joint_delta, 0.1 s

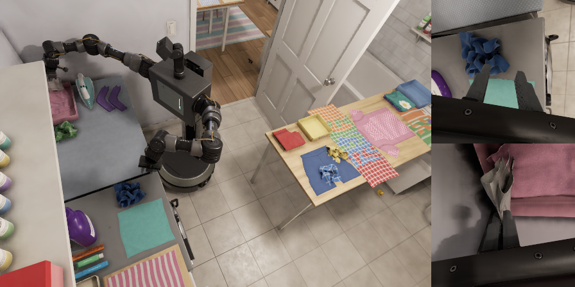R joints 123 71 -128 53 -71 -5 94, 475 -826 980, 22 -39 -89, 43 86 -28, 3. L joints 115 40 -101 108 -72 14 21, 547 221 1032, 20 -24 -95, -61 73 -31, 38. Torso joints 678. Base. Camera 867 804 2238, -49 -29 -83, -62 78 9

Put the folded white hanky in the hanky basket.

R472503517527506483516501 B500500500
